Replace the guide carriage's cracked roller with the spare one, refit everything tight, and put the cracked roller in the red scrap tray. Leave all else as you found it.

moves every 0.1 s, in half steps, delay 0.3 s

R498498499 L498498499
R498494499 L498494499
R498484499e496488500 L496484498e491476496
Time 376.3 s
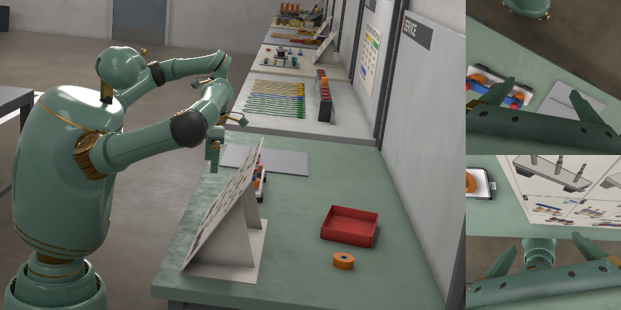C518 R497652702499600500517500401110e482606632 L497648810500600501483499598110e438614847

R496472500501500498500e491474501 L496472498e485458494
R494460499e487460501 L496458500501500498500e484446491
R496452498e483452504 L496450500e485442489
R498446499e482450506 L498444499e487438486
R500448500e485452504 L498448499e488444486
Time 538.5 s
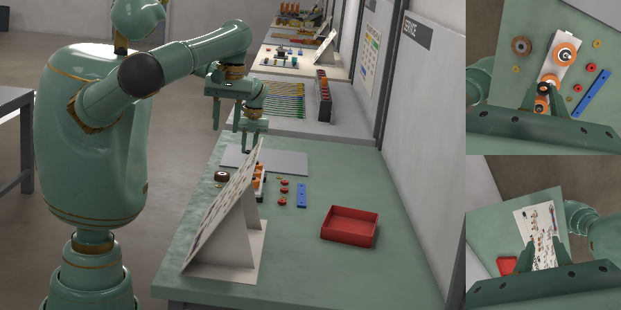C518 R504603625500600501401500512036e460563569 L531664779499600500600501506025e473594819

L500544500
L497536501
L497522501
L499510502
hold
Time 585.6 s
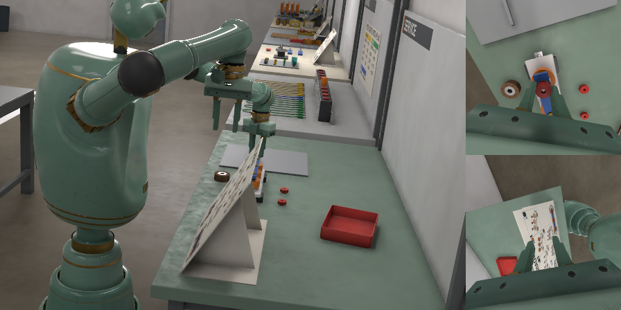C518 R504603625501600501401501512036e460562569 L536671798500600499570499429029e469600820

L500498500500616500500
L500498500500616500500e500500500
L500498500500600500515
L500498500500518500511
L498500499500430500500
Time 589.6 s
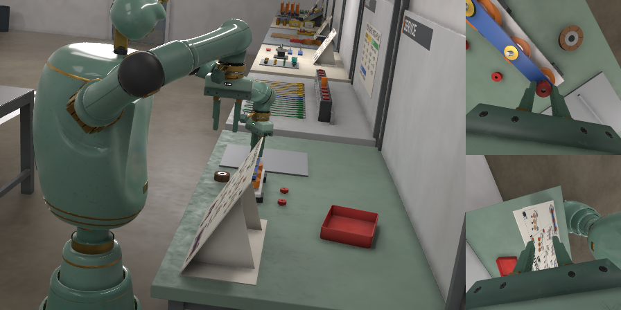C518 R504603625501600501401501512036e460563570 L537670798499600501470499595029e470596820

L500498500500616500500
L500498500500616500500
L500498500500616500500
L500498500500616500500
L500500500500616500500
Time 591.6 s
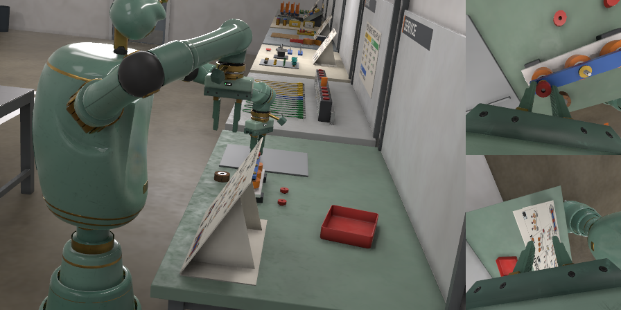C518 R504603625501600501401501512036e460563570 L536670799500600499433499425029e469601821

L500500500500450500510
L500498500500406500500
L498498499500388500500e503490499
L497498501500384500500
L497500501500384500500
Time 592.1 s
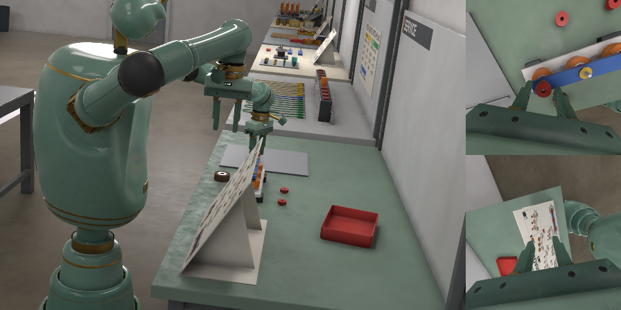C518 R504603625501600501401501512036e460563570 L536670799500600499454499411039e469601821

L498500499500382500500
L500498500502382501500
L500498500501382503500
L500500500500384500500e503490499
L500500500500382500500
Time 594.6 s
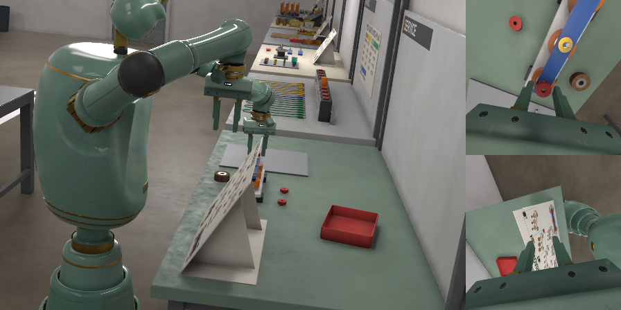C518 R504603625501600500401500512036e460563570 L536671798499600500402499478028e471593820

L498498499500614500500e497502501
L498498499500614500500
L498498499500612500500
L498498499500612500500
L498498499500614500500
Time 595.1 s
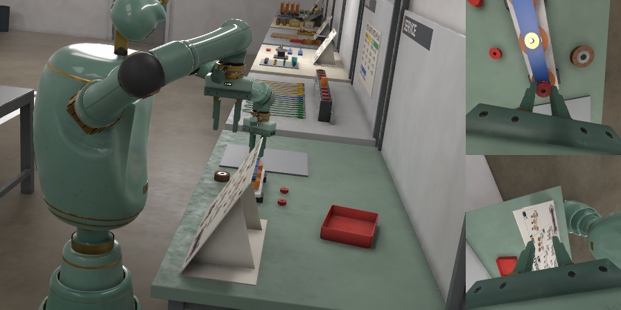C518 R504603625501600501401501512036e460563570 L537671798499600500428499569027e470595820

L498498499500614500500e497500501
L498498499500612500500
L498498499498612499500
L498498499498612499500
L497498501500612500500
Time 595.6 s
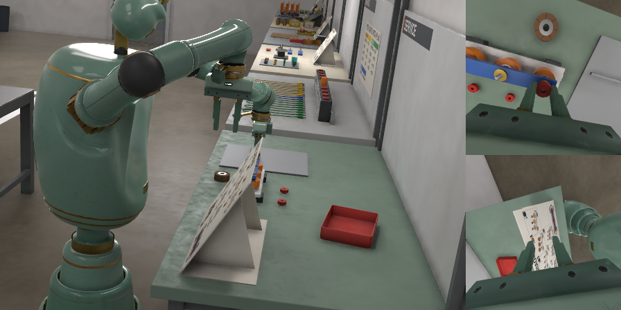C518 R504603625501600501401501512036e460563570 L536671798500600501525499597027e470597820

L498498499500614500500
L498498499500612500500e500500500
L498498499500612500500
L500498500500612500500
L500498500500612500500
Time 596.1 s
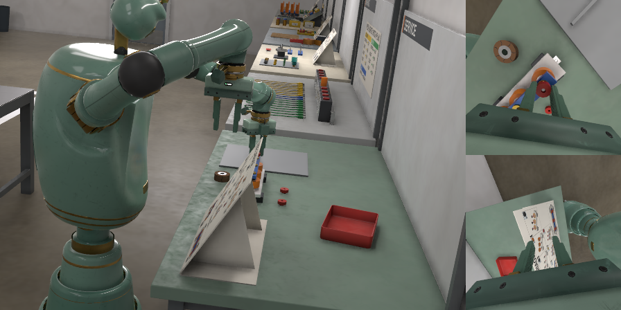C518 R504603625501600501401501512036e460563570 L536671798500600500597500524027e469598820

L500500500500612500500
L500500500500612500500
L499500502500614500500e500498500
L500500500500614500500
L500498500500612500500
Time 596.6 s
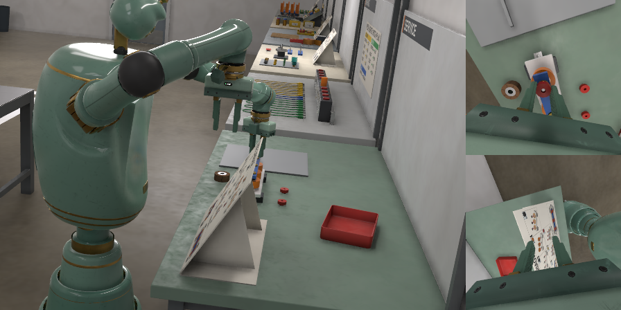C518 R504603625501600501401501512036e460563570 L536671798500600500569500427027e469600820

L500498500500612500500
L500498500500596500514
L500498500500518500512
L500498500500434500500
L500498500500394500500
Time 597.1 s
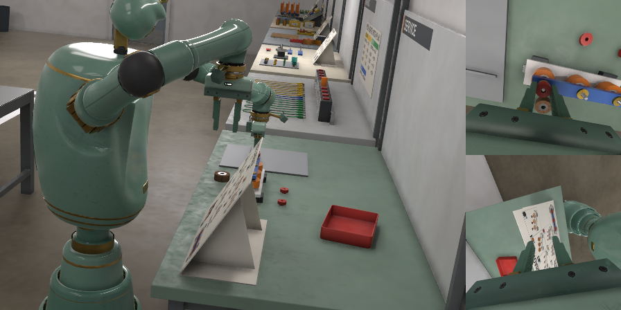C518 R504603625501600501401501512036e460563570 L536671799500600500471500404027e469601821

L500498500500386500500e503492499
L498500499500386500500
L498500499500388500500
L498500499500388500500
L500498500500388500500e500490500
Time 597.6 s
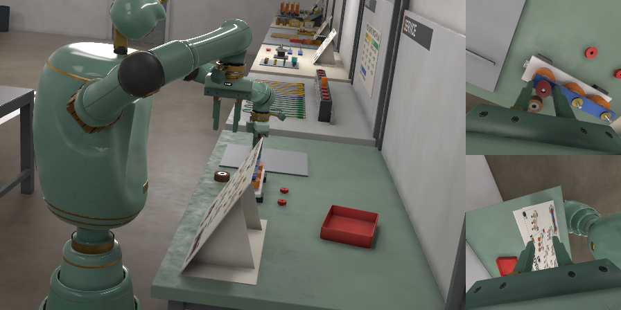C518 R504603625501600501401501512036e460562570 L536671798500600500537500407039e469600820

L499498502500388500500
L500498500500386500500
L500500500499388502500
L500500500499388502500
L498500499500388500500
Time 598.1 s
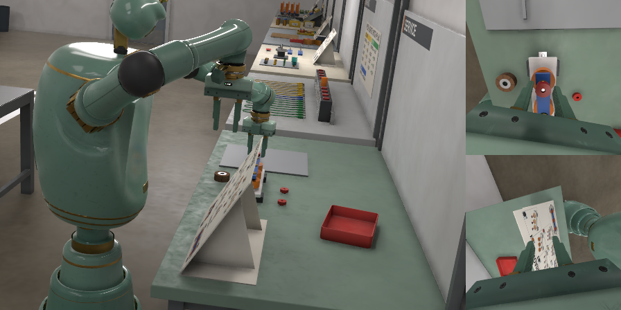C518 R504603625501600501401501512036e460562570 L536671798501600500599499488039e469598820

L496500498500388500500e500488500
L498498499500388500500
L500498500500388500500
L498500499500390500500
L498498499500388500500
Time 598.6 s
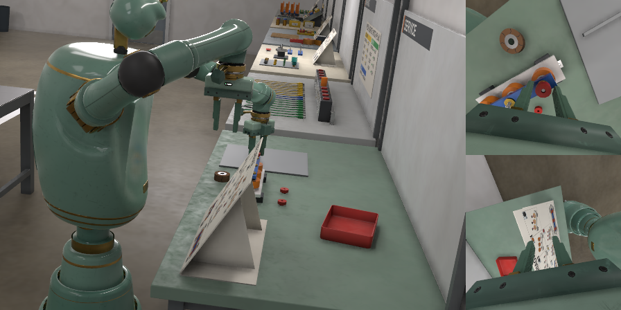C518 R504603625501600501401501512036e460562569 L536671798500600500558500581039e470597820

L500498500500388500500
L500498500500388500500e503488499
L498500499500388500500
L500498500500388500500
L499498502500388500500
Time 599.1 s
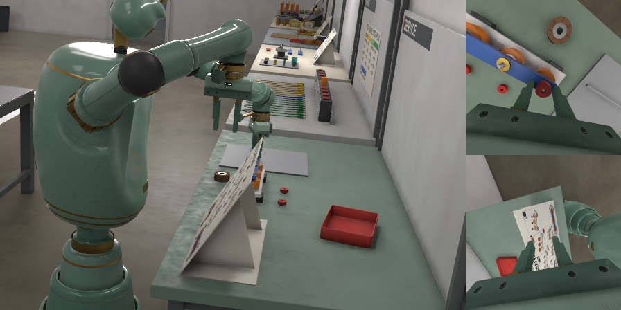C518 R504603625501600501401501512036e460562569 L537671798500600501457499591039e470595820

L499498502500388500500
L500500500500388500500
L498500499500396500500
L498498499500436500500e503492499
L500498500500478500500
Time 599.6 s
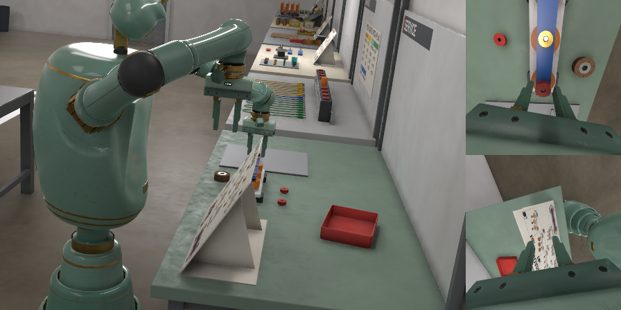C518 R504603625501600501401501512036e460563570 L536671799499600500400499506039e470594820

hold
L498500499500500500500
hold
hold
L499500502500550500480
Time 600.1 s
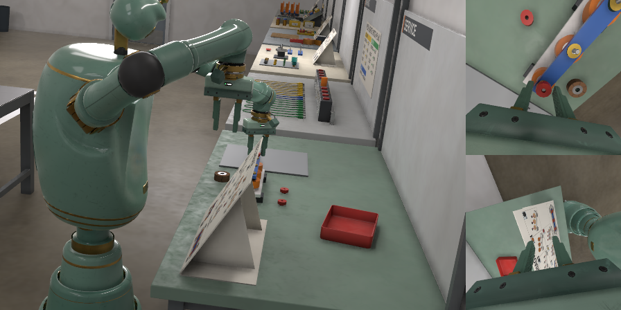C518 R504603625501600501401501512036e460563570 L536671798499600500405499467039e471593819

L500500500500600500500
L498500499500616500500
L498500499498616499500
L498500499500618500500e500502500
L500498500500616500500
L500498500500616500500
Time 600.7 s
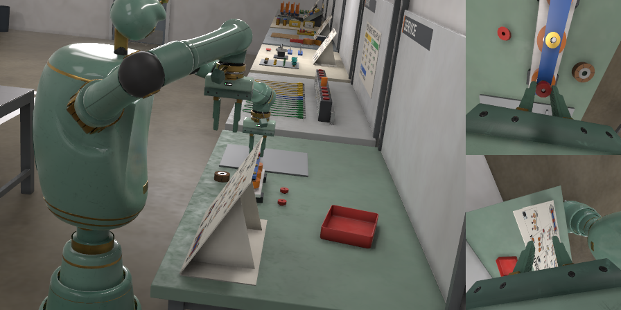C518 R504603625501600501401501512036e460563570 L537671798499600500407499536027e470595820

L500498500500618500500
L500498500500618500500
L498498499500616500500
L498498499500616500500e500500500
L498500499500618500500
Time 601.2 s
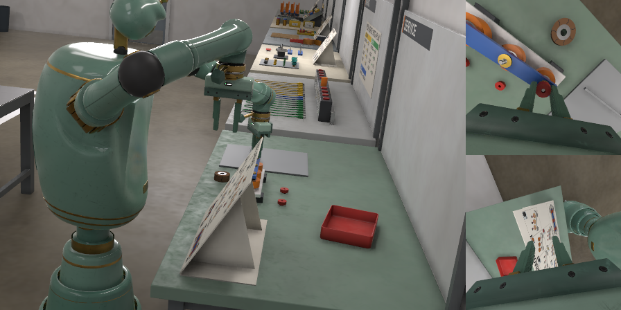C518 R504603625501600501401501512036e460562570 L536671798500600501491499600027e470597820

L498498499499618502500
L498498499499616502500
L498500499500618500500
L498500499500618500500
L498500499500618500500e500500500
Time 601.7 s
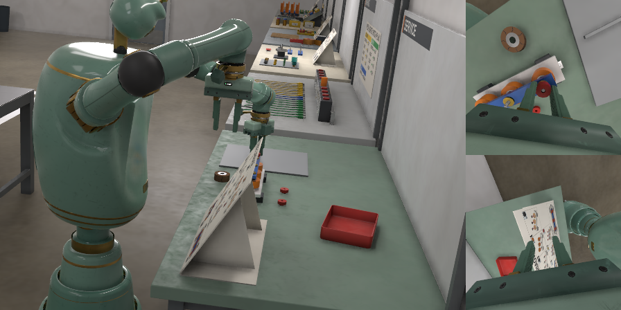C518 R504603625501600501401501512036e460562570 L536671798500600500585499553027e469598820

L498500499500618500500
L498500499500618500500
L498500499500618500500
L498500499500616500500
L498500499500618500500
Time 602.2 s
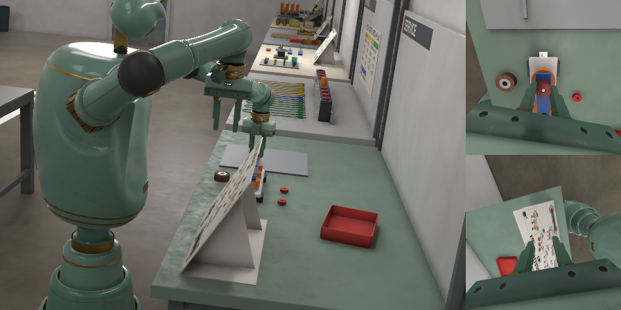C518 R504603625501600501401501512036e460562569 L536671798501600500585499447027e469599820

L498500499500618500500
L498500499500616500500e500498500
L498498499500616500500
L498498499500602500514
L497498501500520500512
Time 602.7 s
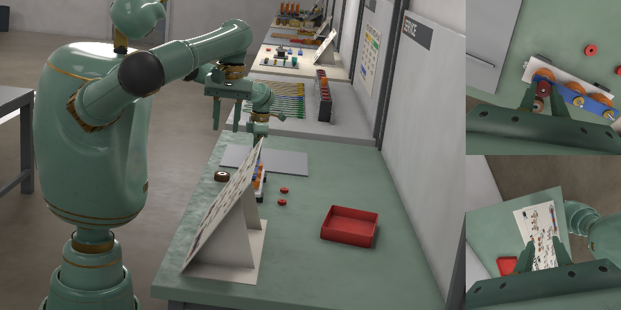C518 R504603625501600501401501512036e460562569 L536671798500600499490499400027e469601820

L499498502500430500500
L500500500500390500500
L501500498500384500500
L500498500500382500500e504490500
L498498499500382500500
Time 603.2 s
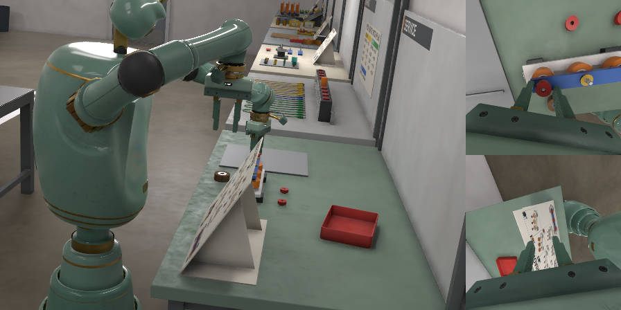C518 R504603625501600501401501512036e460562569 L536671799500600499474499403039e468601821

L500498500500382500500
L499498502499384502500
L499498502499384502500
L500498500502384501500
L498500499502382501500e505490498
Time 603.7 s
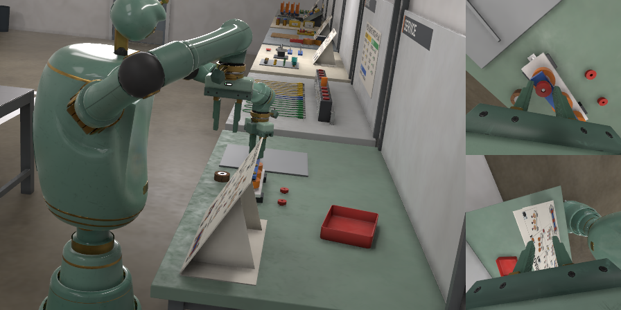C518 R504603625501600501401501512036e460563570 L536671798501600499575499434039e469599821

L498500499500382500500
L500498500500382500500
L500498500500384500500
L500498500500384500500
L498500499500382500500
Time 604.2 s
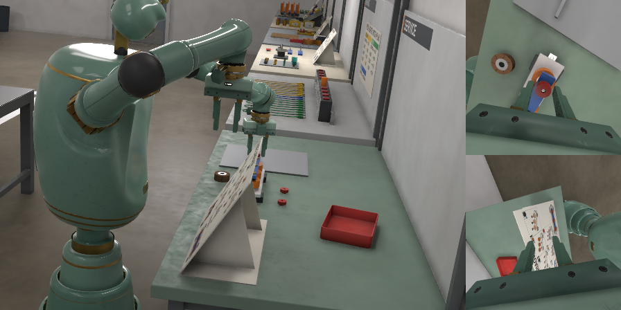C518 R504603625501600501401501512036e460563570 L536671798500600500593500538039e469598820

L498500499500382500500e505490498
L500498500500384500500
L500498500500384500500
L498500499500384500500
L498500499500382500500
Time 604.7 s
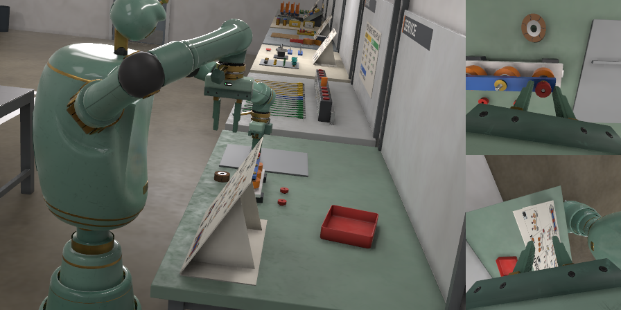C518 R504603625501600500401501512036e460563570 L536671798500600501507499600039e470596820

L500500500500384500500e503488497
L500500500500384500500
L498498499500400500480
L498500499500480500500
L497498501500568500500
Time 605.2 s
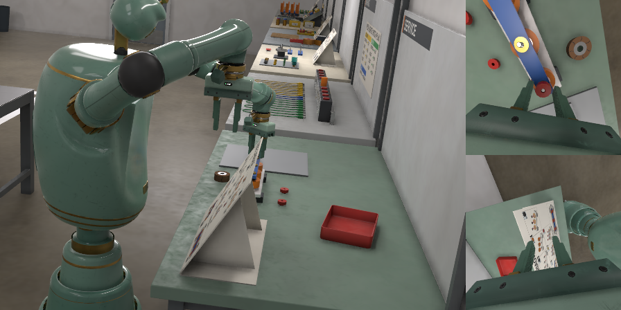C518 R504603625501600501401501512036e460562570 L537671798499600500414499551039e471594820

L497498501500608500500
L498498499500616500500
L498498499500618500500
L498498499500616500500e500500500
L498498499500616500500
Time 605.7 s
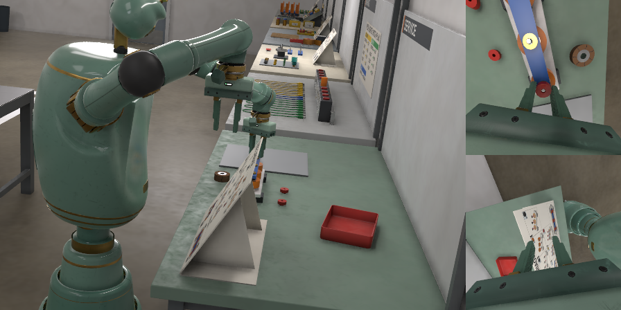C518 R504603625501600501401500512036e460562569 L537671798499600500430499572029e470596820

L500498500500616500500
L500498500500614500500
L500498500500612500500
L498498499500602500500
L498498499500590500500
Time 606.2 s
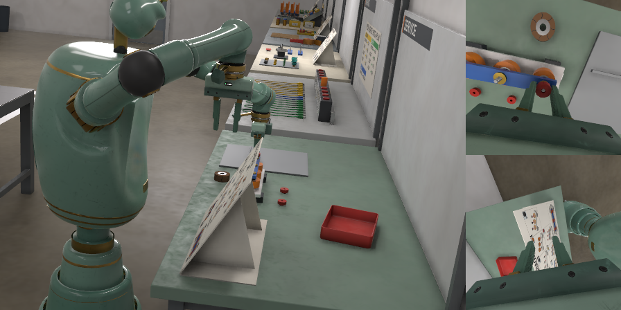C518 R504603625501600501401501512036e460562569 L536671798500600501532499595029e470597820

L498498499499584502500
L498500499499584502500e500498500
L498500499500584500500
L498500499500582500500
L498500499500582500500
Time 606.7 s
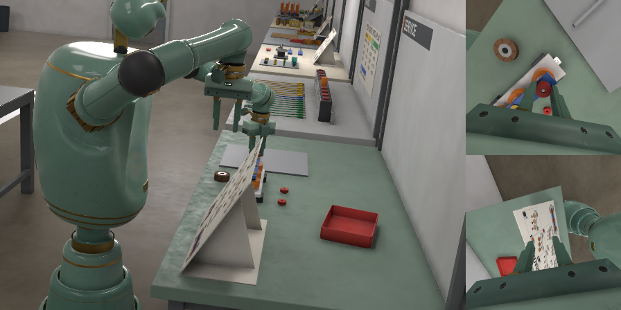C518 R504603625501600501401501512036e460562569 L536671798500600500594500534029e469598820

L498500499500582500500
L498500499500582500500
L498500499500582500500
L498500499500582500500
L498498499500584500500e500498500
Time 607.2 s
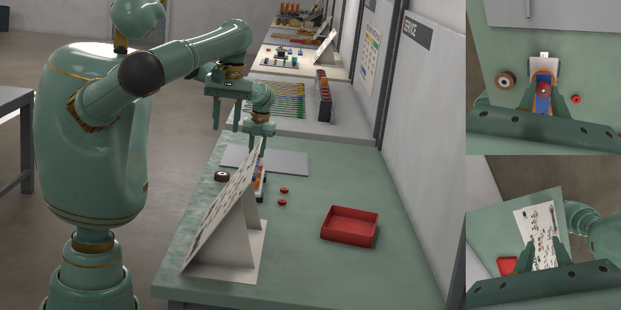C518 R504603625501600501401501512036e460562570 L536671798500600500590500457029e469600820

L500498500500584500500
L500498500500582500500
L500498500499582502500
L500498500499580502500
L500498500500562500500
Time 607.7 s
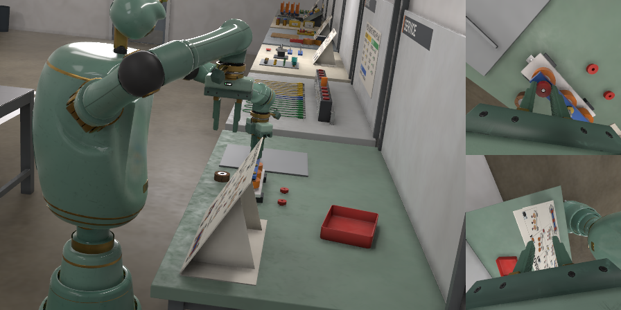C518 R504603625501600501401501512036e460562569 L536671798500600500534500406027e469600820

L498498499500474500500
L498498499500454500500
hold
hold
hold
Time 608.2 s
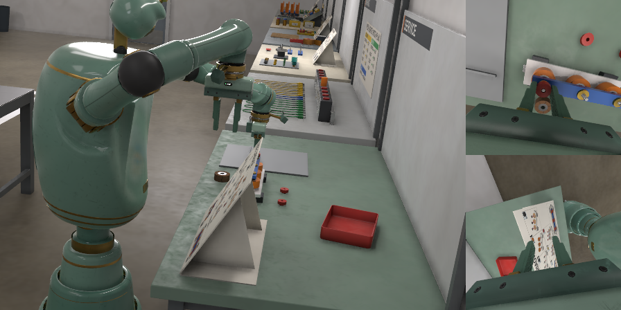C518 R504603625501600500401501512036e460562569 L536671798499600500507500400027e469601820

L500500500500498500517
hold
hold
hold
L498490499
L498470499501498498500
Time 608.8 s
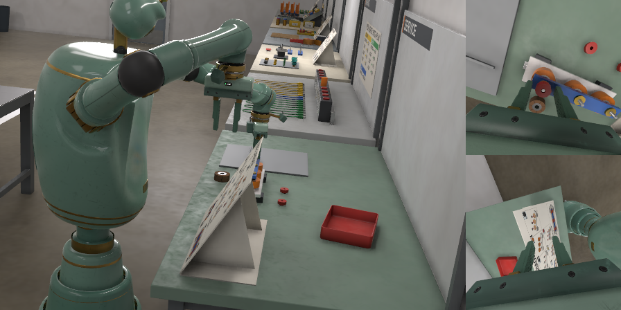C518 R504603625501600501401501512036e460562569 L536671798499600500509500400044e469601820

L505458493501490498500
L519456480498470499500
L540470463498444499500
L558498444500418500500e567490459
L568524438502404501500
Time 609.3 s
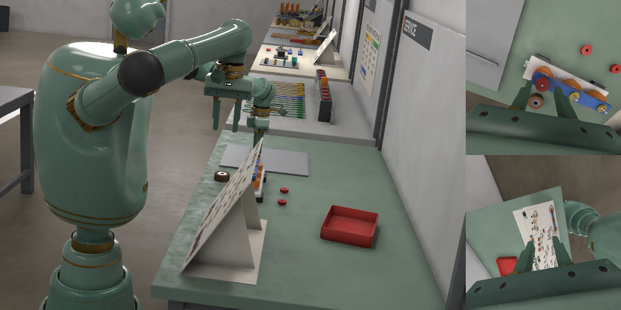C518 R504603625501600500401501512036e460562569 L538664796500600499519499402044e470599820

L568538438500398500500
L561554443500396500500
L553566453501396498500
L542574463501396498500e547524446
L531572474501396498500e535522454
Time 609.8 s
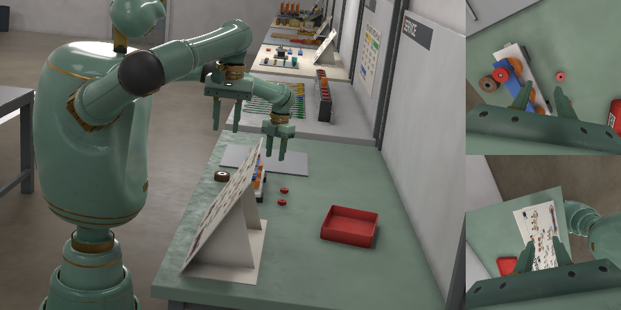C518 R504603625501600500401501512036e460562569 L555670781500600500588500453044e489600806

L519558486501406498500e523520466
L508540492501426498500
L502524496499452497500
L498510499499480497500
hold
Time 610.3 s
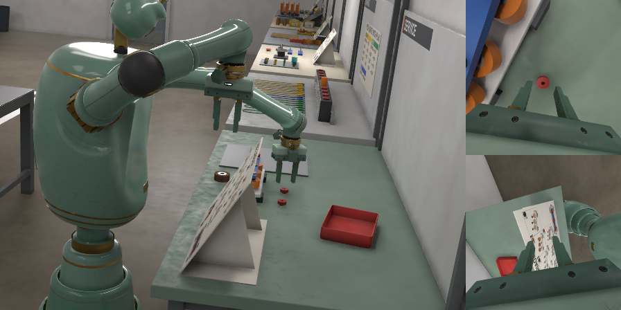C518 R504603625501600500401501512036e460562569 L562687774500600501592500538044e498606794

hold
hold
hold
L500512500
L499524502
L497528501
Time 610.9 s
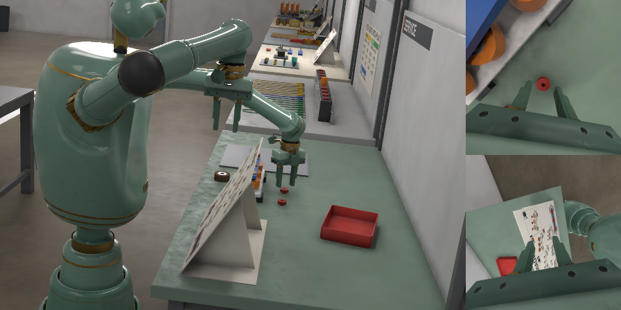C518 R504603625501600501401501512036e460562569 L562688774501600500589499546044e498606795

L498522499
L500512500
L500504500
hold
hold
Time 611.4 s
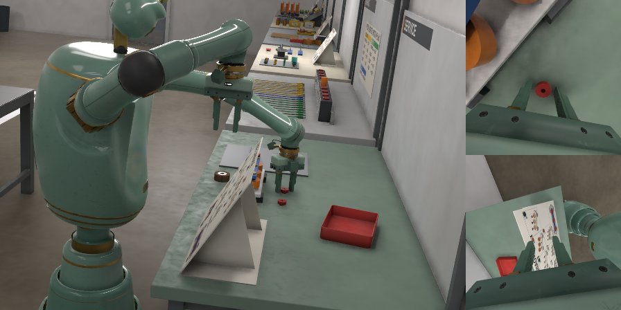C518 R504603625501600501401501512036e460562569 L562694774501600500589499546044e498610793

L500498500499500502475
hold
hold
hold
L497498501
L499488502
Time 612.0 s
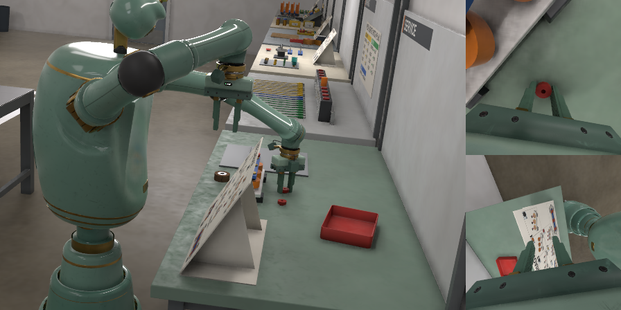C518 R504603625501600501401501512036e460562569 L562694774500600500589500546029e499610792

L500476500502496501500
L496456498502478501500
L491436501500454500500
L484422502500428500500e486442527
L472418503500406500500
L459422504499398502500
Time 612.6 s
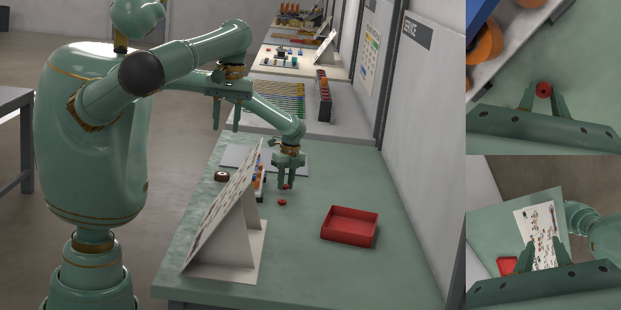C518 R504603625501600501401500512036e460562569 L562687774500600501583499556029e497604796

L446428503499396502500
L435440505499396502500
L424452505499396502500e448458545
L424474505499396502500e450478540
L430492505499398502500e454498537
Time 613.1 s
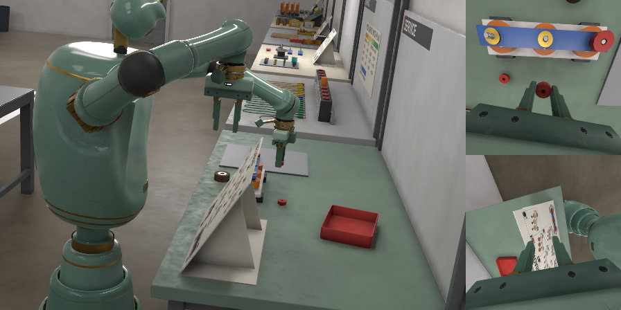C518 R504603625501600501401500512036e460562569 L552667775501600501508499600029e488589807

L450510505499416502500
L470524505499440502500
L487522501499468502500e493516506
L496516500e496516505
L497508501e499510502
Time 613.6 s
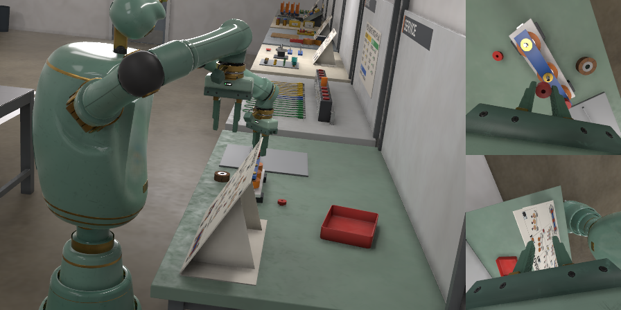C518 R504603625501600501401501512036e460562569 L536664776500600501429499570029e478588815

hold
L500500500
hold
hold
hold
